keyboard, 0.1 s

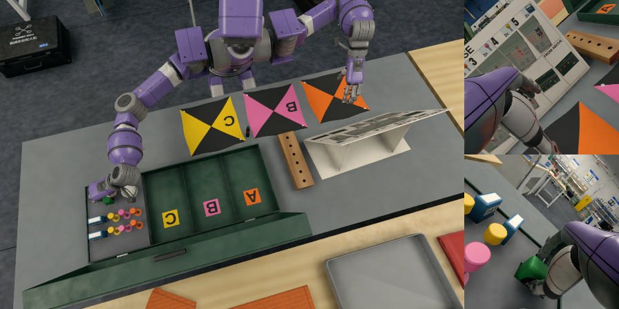R -508 958 218, -25 97 6, -93 -22 -31, 26, tips 14 25 124, 23 66 125, 6 65 125, -10 43 56. L 435 871 640, 0 100 0, -6 0 100, 96, tips 15 12 123, 21 -106 124, 4 -106 125, -13 -107 122. Base. Camera 1022, -2 93 38, 100 2 0

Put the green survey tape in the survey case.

R> thumb -1 -1 0 index 0 1 -1 middle 0 2 0
